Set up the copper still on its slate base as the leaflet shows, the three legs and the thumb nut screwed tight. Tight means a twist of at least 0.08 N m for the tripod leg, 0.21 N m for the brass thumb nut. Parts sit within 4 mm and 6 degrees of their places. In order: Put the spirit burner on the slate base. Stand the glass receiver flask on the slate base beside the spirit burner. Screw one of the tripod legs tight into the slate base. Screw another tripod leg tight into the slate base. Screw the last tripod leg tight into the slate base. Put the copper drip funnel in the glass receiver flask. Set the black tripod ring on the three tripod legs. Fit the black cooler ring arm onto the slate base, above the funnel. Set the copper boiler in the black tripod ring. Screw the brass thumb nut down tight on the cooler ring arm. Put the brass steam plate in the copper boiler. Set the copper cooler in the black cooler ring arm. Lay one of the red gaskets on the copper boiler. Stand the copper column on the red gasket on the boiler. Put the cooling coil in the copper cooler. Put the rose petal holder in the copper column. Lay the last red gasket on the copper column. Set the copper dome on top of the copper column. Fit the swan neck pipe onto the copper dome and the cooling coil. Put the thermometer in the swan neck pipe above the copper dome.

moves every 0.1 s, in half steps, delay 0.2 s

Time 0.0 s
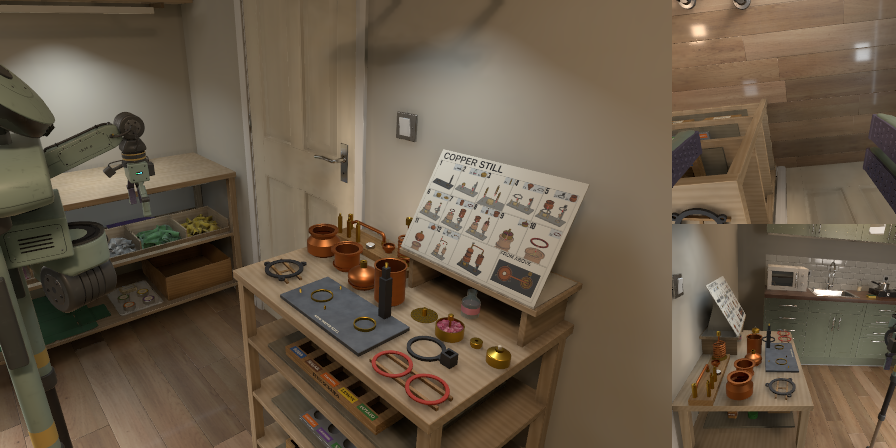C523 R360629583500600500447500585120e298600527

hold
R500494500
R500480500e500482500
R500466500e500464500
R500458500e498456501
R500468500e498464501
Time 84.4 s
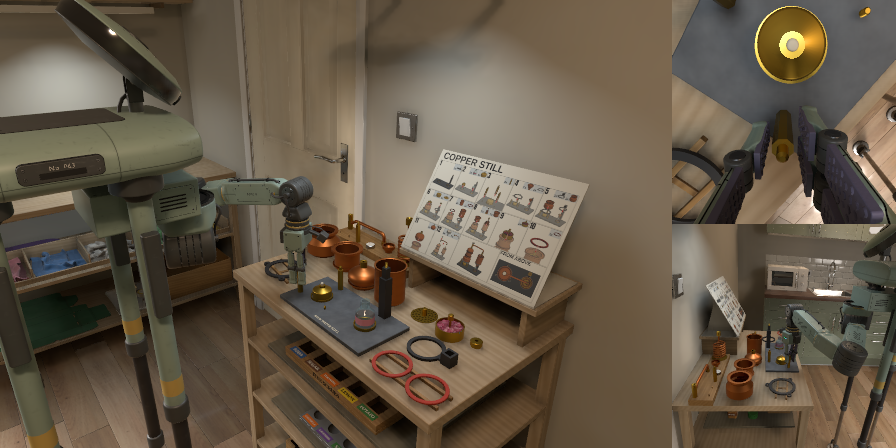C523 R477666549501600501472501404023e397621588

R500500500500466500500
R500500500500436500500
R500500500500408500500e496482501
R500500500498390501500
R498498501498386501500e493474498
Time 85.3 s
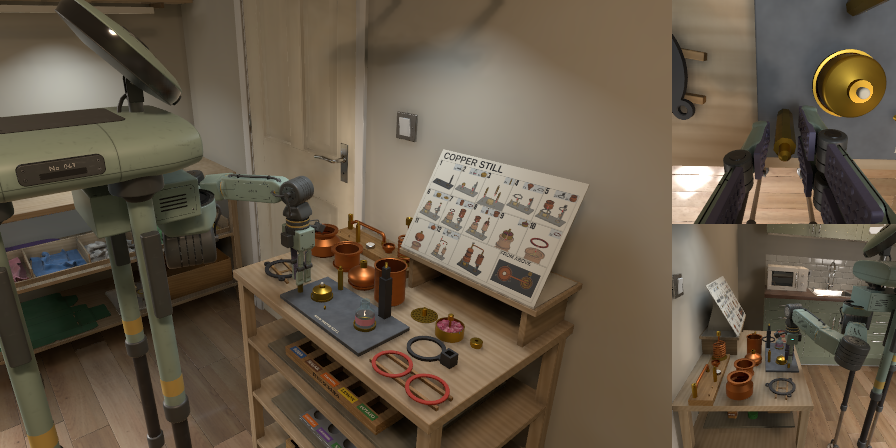C523 R477665549500600501584500446023e396613587

R500500500499384498500e494474496
R499500498500384500500
R500500500500384500500e494466496
R500500500500386500500
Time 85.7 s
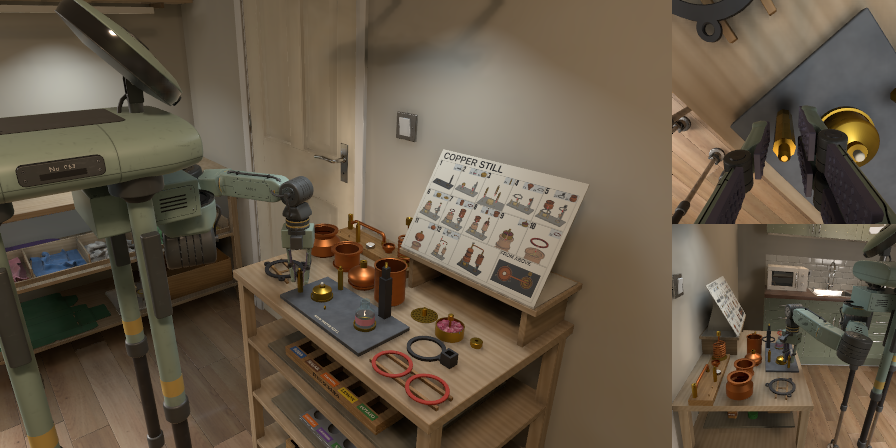C523 R477665549500600501596500527023e395608587

R500500500500384500500
R500500500499382498500e495470493
R500500500499384498500
R500498500500386500500e498466494
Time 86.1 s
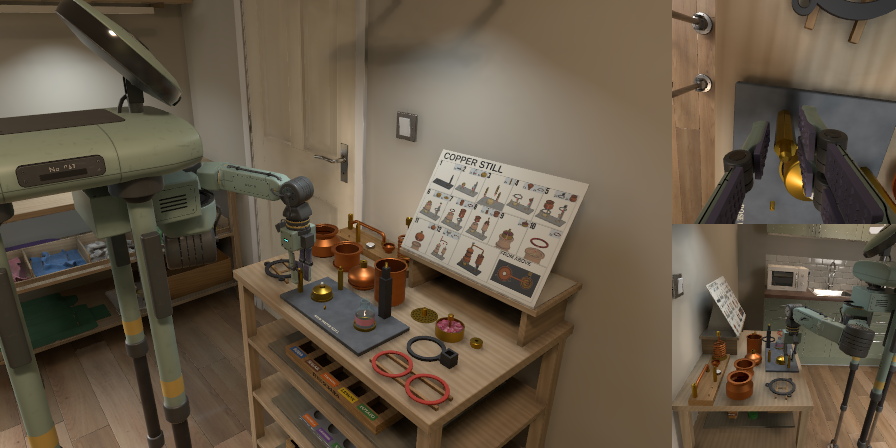C523 R477666549500600501553500585023e395602585

R500500500500384500500
R500500500499386498500e497464491
R500500500499384498500
R500498500500384500500e500462489
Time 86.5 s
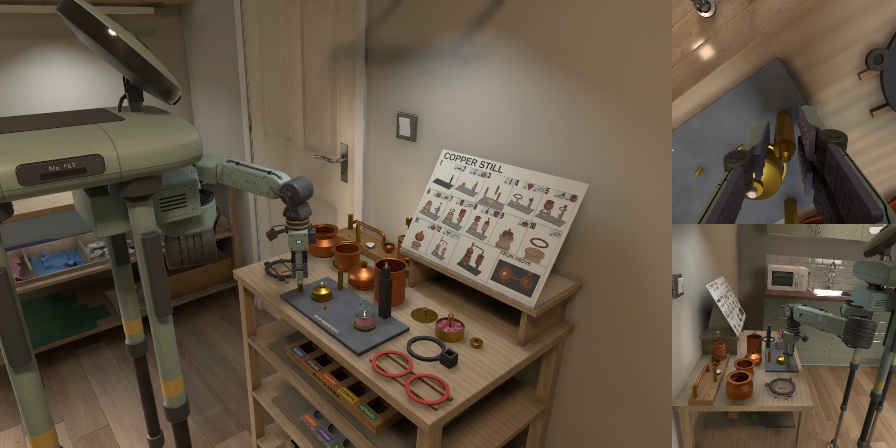C523 R477666549500600501472499596023e394595584

R500500500498382501500e500482496
R500500500499384498500e497502499
R500500500499384498500
R500500500500384500500e500500500
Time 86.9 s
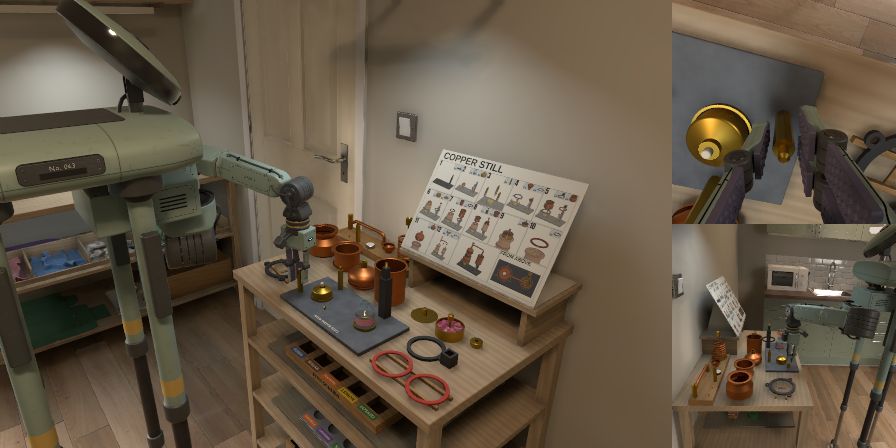C523 R477665549500600500409500542023e394591582

R500500500500396500500e499506503
R500500500500422500500
R501500502500450500486
R500500500500476500500
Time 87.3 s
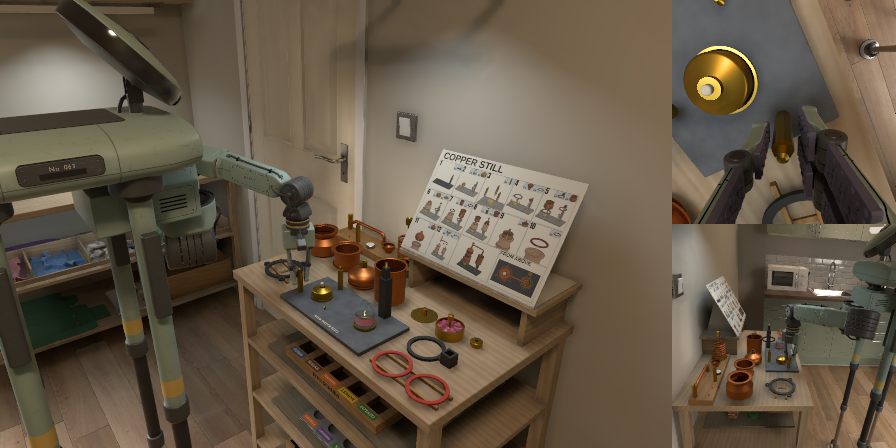C523 R477666549500600500406500466023e394590582

hold
hold
hold
hold
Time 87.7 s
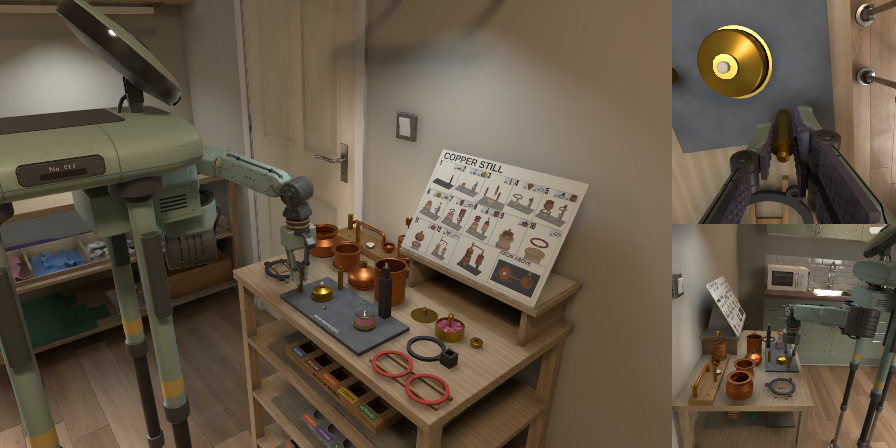C523 R477666549500600500413500451014e394590582

R497500499500500500495
hold
R497500499500514500500
R497500499500538500500
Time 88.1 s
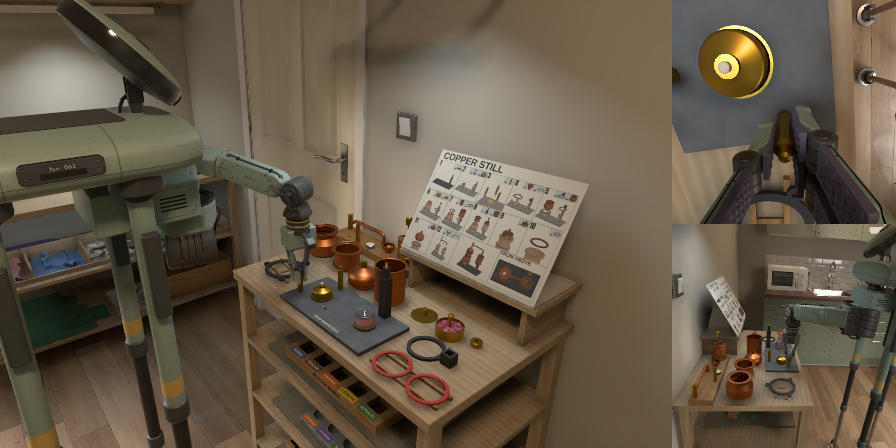C523 R477666549500600501413501451013e394590582

R497500499498566501500
R497500499499594503500e502528510
R497500499501610502500
R497500499501616502500
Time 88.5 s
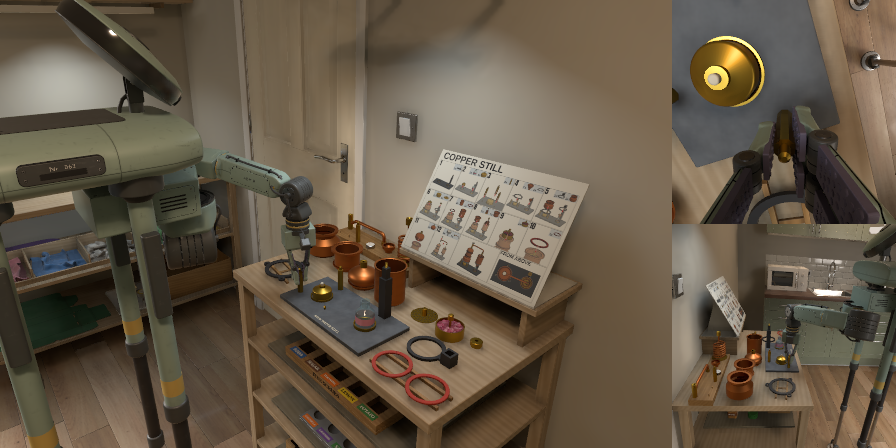C523 R477666549501600500400501494013e394594583

R497500499501620502500e499532509
R498500501500620500500
R498500501501620502500
R498500501501620502500e505530509
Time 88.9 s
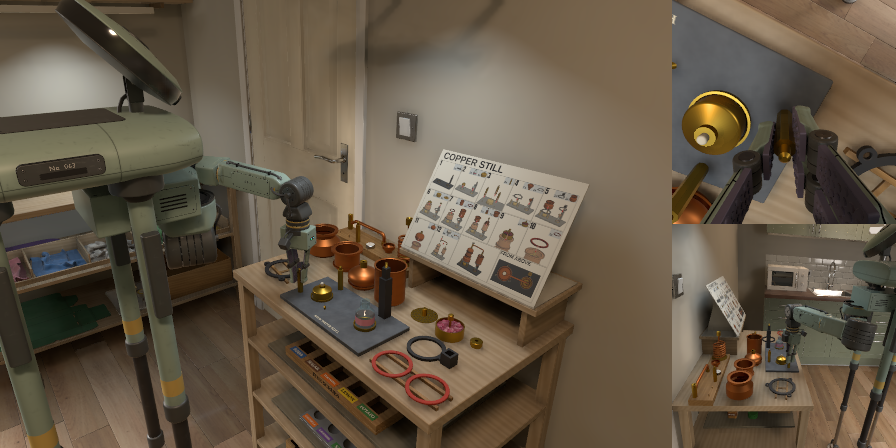C523 R477666549501600500428500570013e394602585

R498500501500618500500
R500500500500618500500e504524505
R500500500501618502500
R500500500500620500500
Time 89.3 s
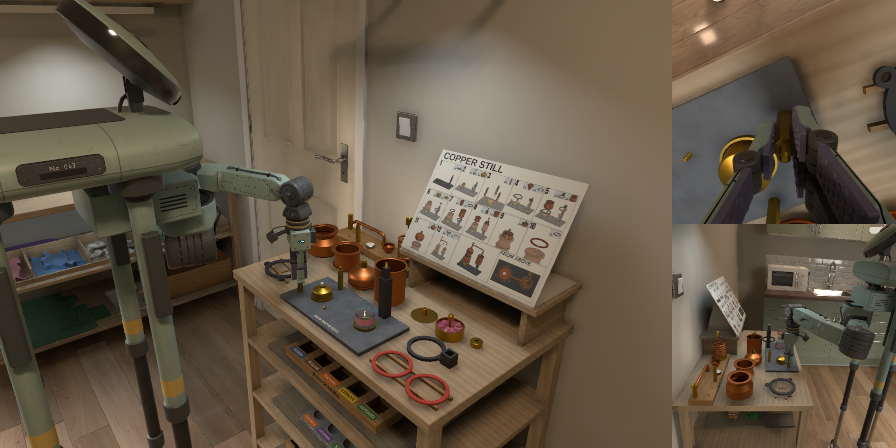C523 R477666549500600500495500600013e395608586

R500500500500616500500e503526503
R500500500500618500500
R500500500500616500500e503522503
R500500500500616500500
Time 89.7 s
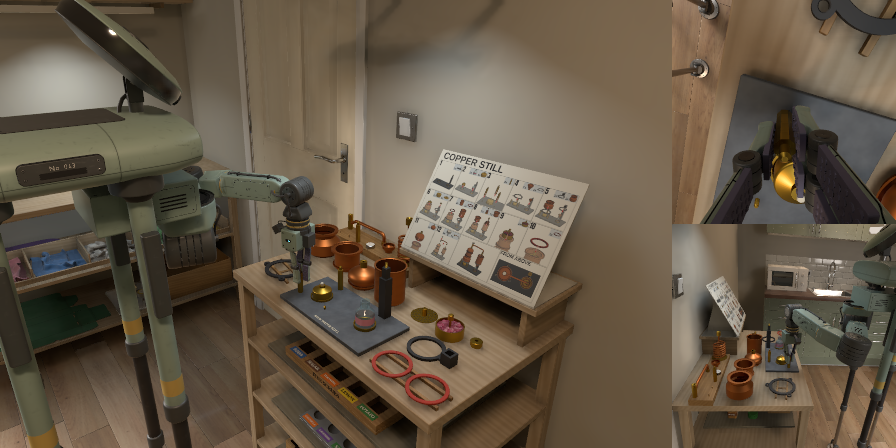C523 R477666549500600500573500568013e396614587

R500500500500618500500e501520502
R500500500500618500500e503514501
R500500500500618500500e496486500
R499500498500618500500e496482500
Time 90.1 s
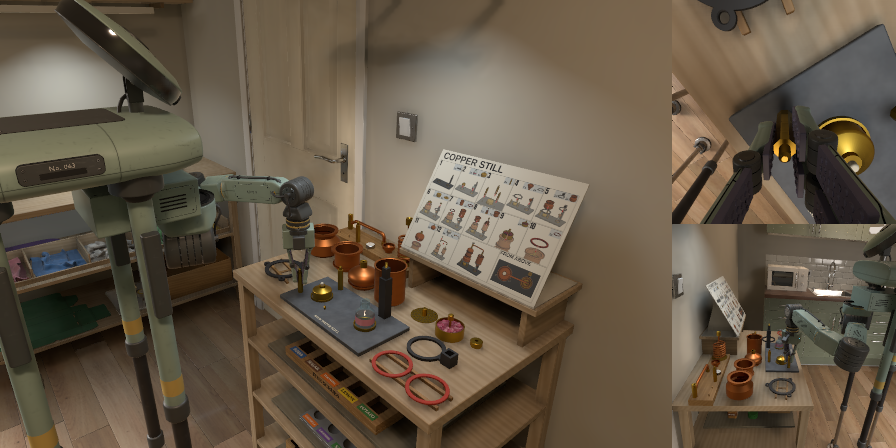C523 R477666549500600500598500480013e397618588

R499500498500618500500
R499500498500618500500e503520501
R499500498500618500500
R499500498500614500500e506522500
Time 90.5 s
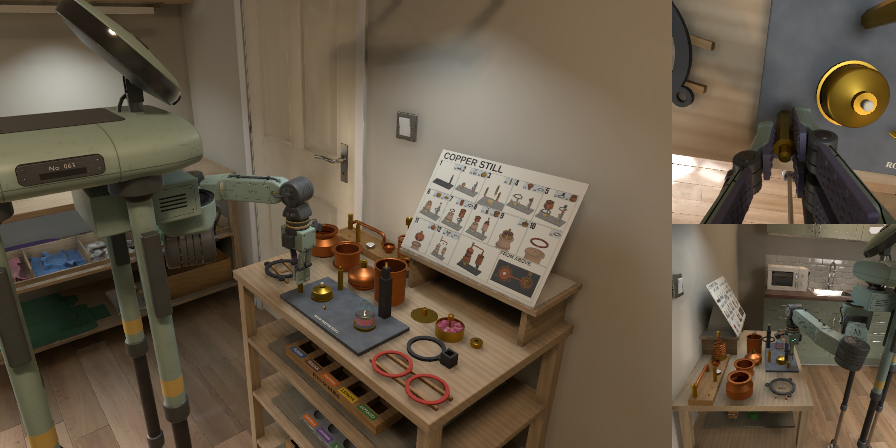C523 R477666549500600501557500418013e396618588

R499500498501604502500
R499500498501582502500e504512500
R499500498498554501500
R499500498498524501500
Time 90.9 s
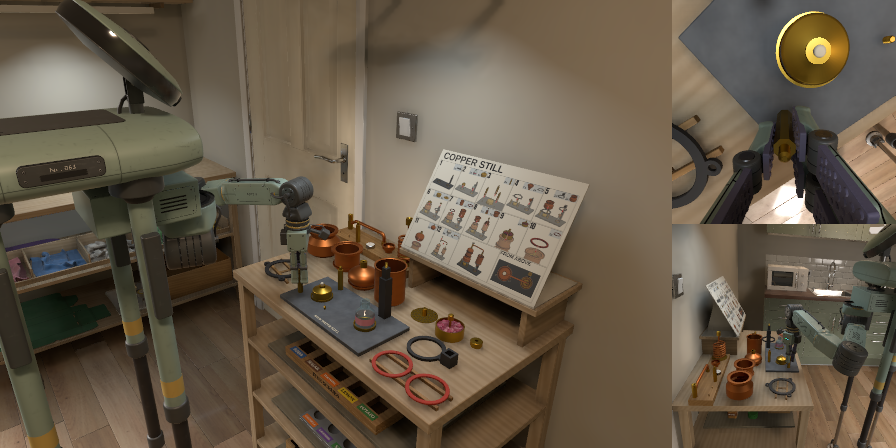C523 R477666549500600501483501402013e397622588

hold
hold
R499500498500498500515
R499500498500498500510
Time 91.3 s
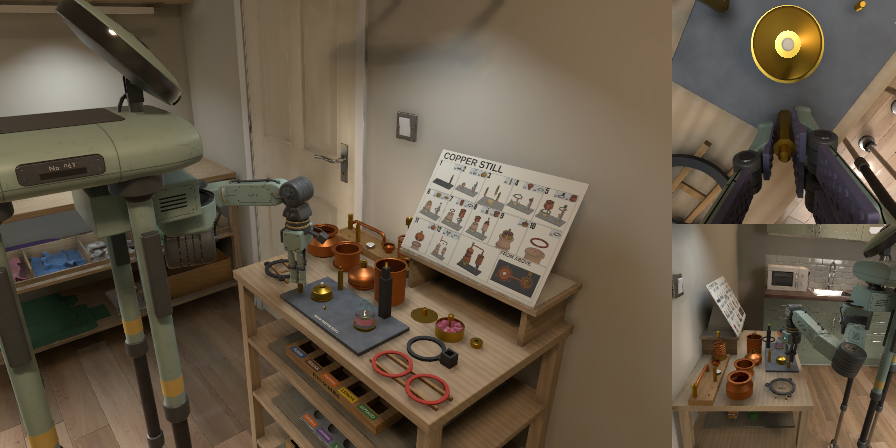C523 R477666549500600501466501406013e397622588

hold
hold
R500500500498496501500
R500500500498476501500
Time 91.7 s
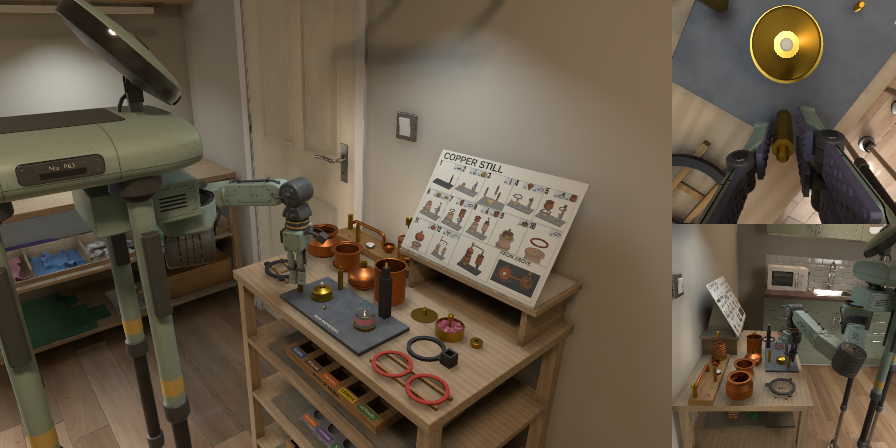C523 R477666549500600501466501406023e398622588

R500500500500450500500
R498500501500420500500e496478500
R498500501500398500500
R500498500500386500500
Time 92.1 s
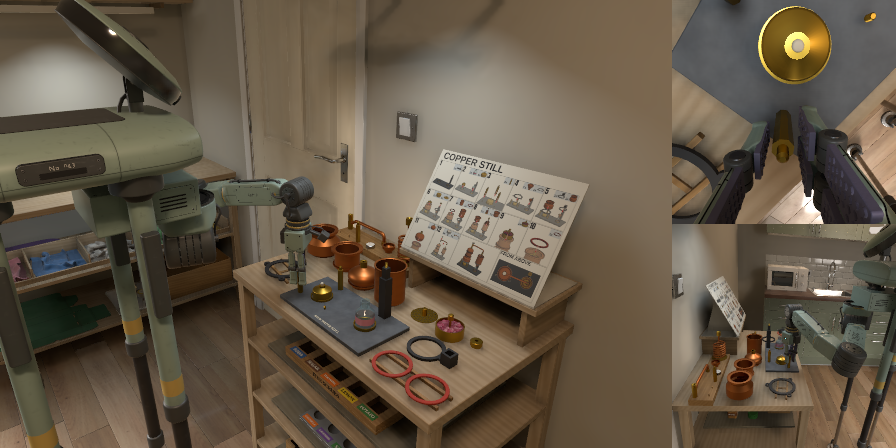C523 R477666548500600500491500400023e397621588

R500498500500384500500
R500500500500384500500e496476500
R500500500500386500500
R500500500500384500500e495470498
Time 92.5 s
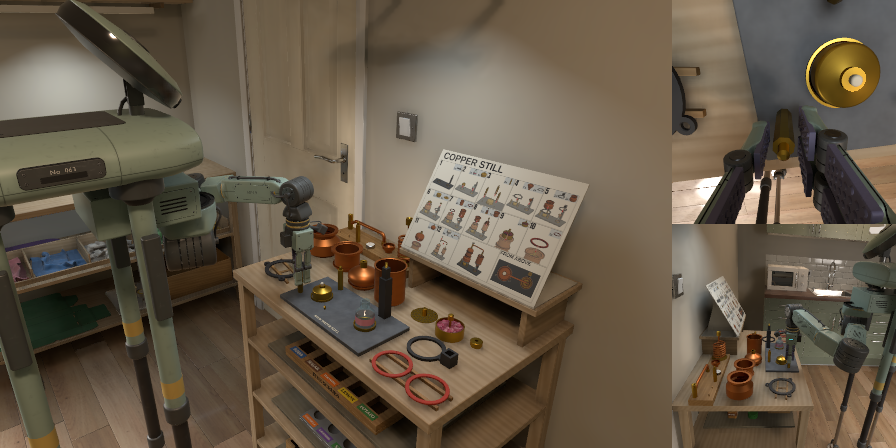C523 R477666549500600500566500425023e396616587

R500502500500384500500
R500500500500384500500
R500500500499382498500e494474496
R500500500499384498500
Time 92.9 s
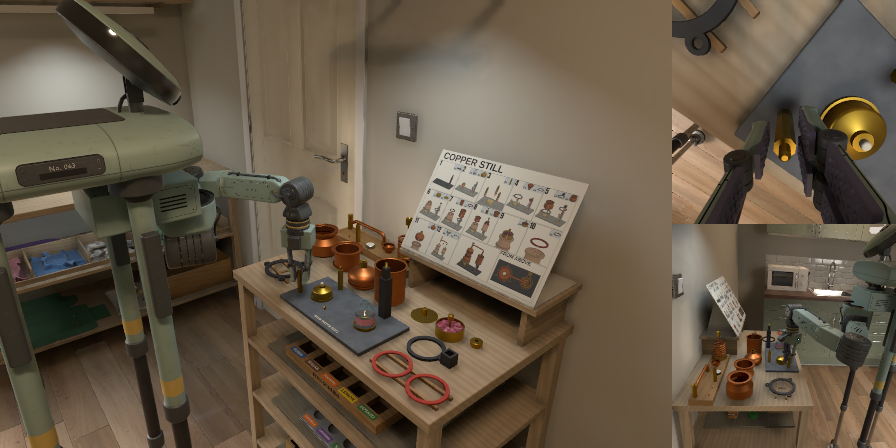C523 R477666549500600500599500510023e396611587

R500498500500386500500e494468496
R500500500500384500500
R500500500500382500500
R500500500500384500500e499470496
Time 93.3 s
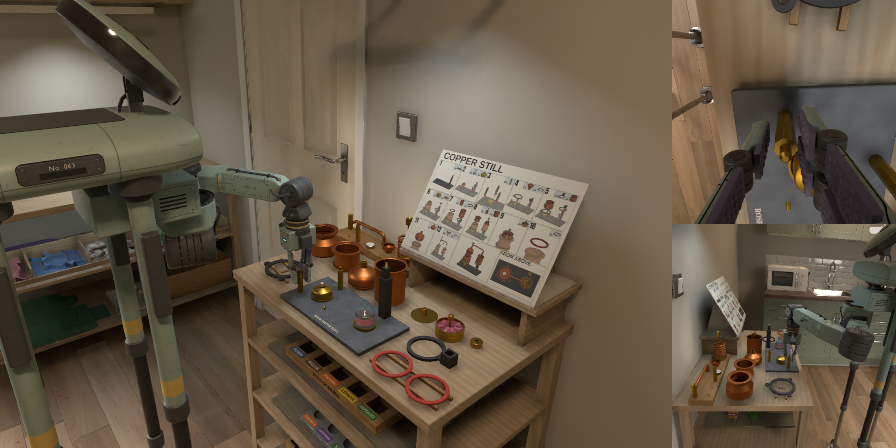C523 R477666549500600500558500582023e395605586

R500500500500384500500
R500500500500386500500e497464492
R500500500499384498500
R500498500499384498500e496464489
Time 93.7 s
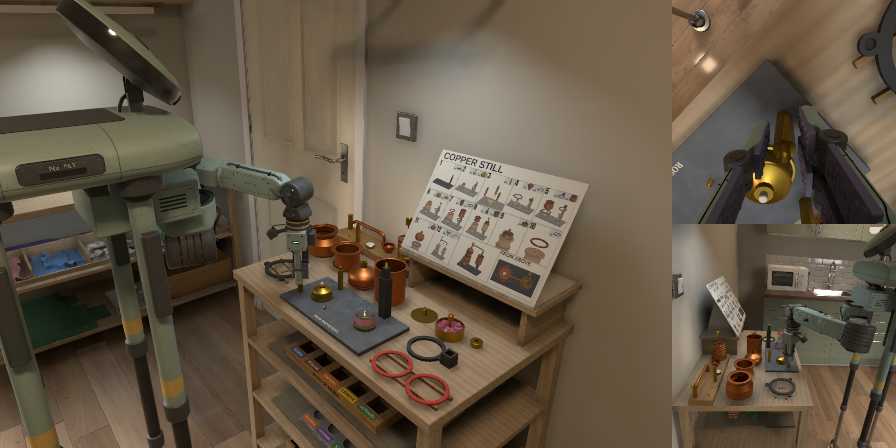C523 R477666549500600501488499599023e395598585

R500500500499384498500
R500500500500382500500e500462489
R500500500500384500500e500484496
R500498500500386500500e499502503
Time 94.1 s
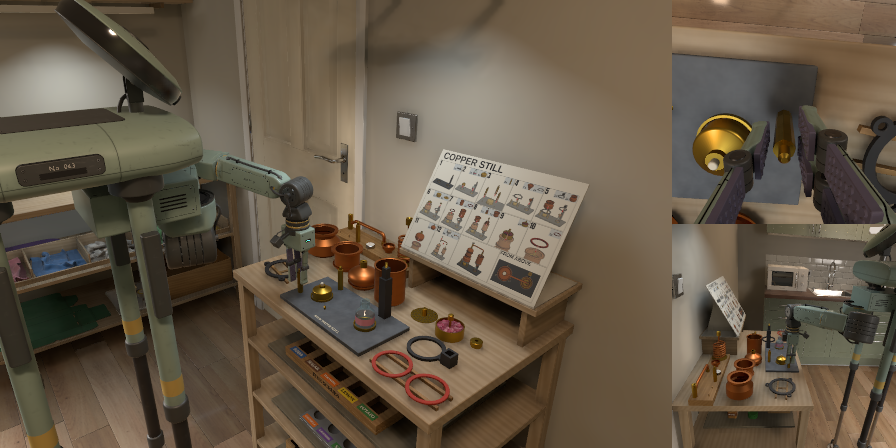C523 R477666549500600501417500556023e394591583

R500500500499388498500
R501500502499406498500
R500500500500432500486
R500500500500464500500
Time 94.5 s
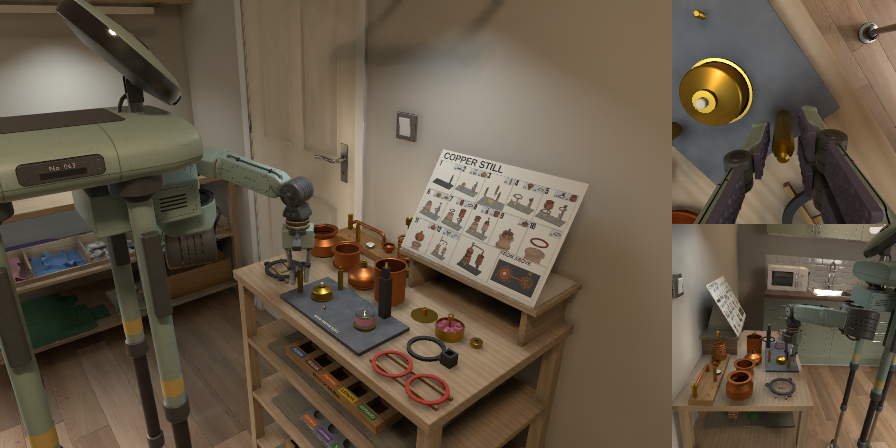C523 R477666549500600501402500478023e394589582

hold
hold
hold
hold
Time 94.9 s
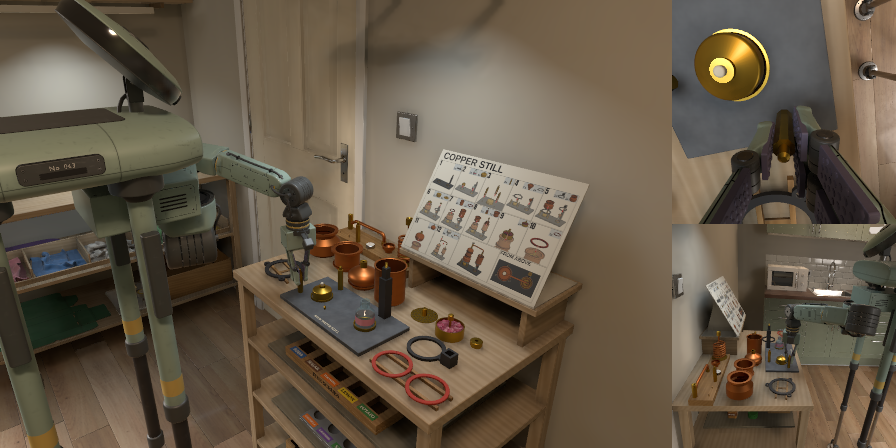C523 R477666549500600501410501457014e394588582

R497500499498504501495e499494498
R497500499498524501500
R497500499500548500500
R497500499501580502500
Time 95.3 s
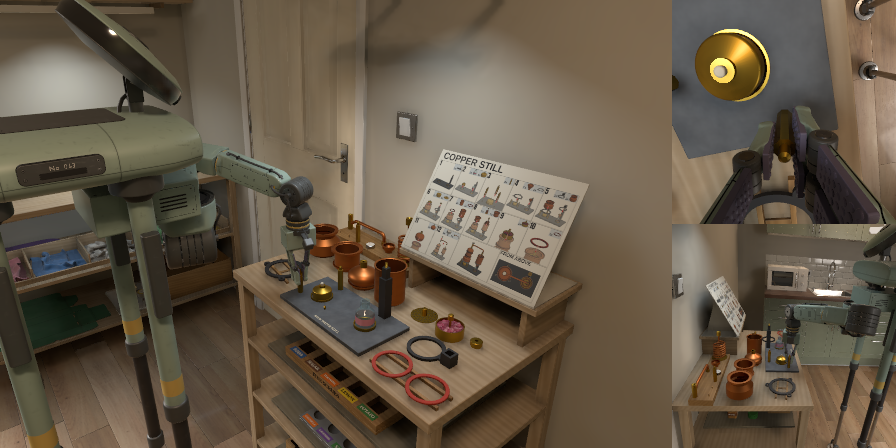C523 R477666549501600500409501459013e394588581

R497500499501604502500e502530510
R497500499501614502500
R497500499501616502500
R498500501501616502500e502534510
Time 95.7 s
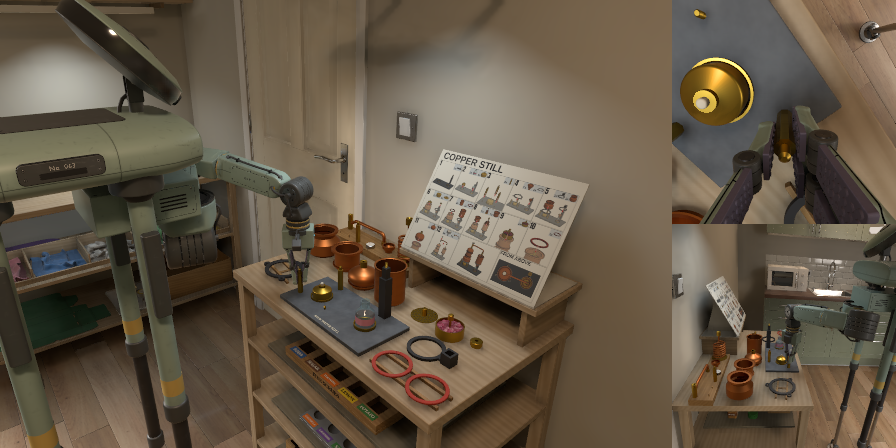C523 R477666549501600500402501520013e394594584

R498500501501618502500
R498500501501620502500e503530508
R498500501501620502500
R498500501501620502500e502526506
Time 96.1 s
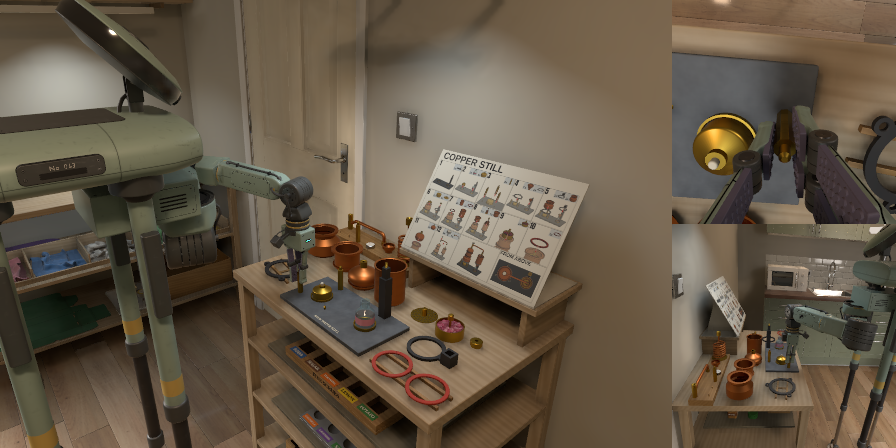C523 R477666549500600500458500591013e394602585

R500500500500618500500
R500500500500616500500
R500500500500616500500e504526505
R500500500500614500500
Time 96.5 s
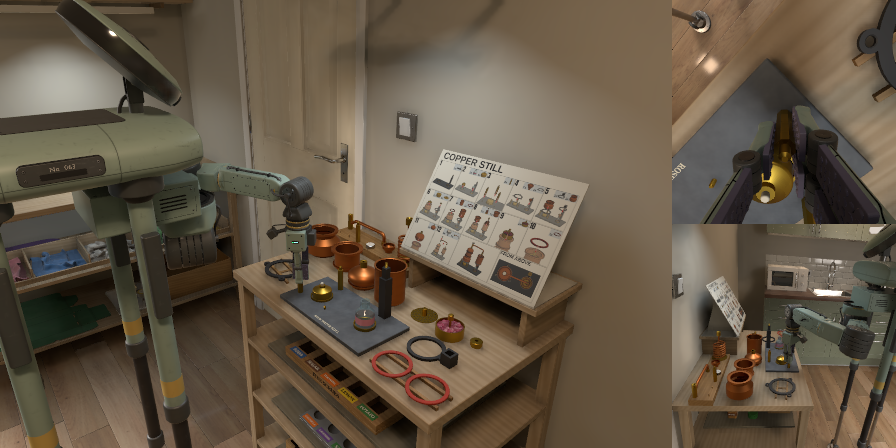C523 R477666549500600500532500595013e395609587

R500500500502614499500
R500500500500618500500e503524503
R500500500500618500500
R500500500500616500500
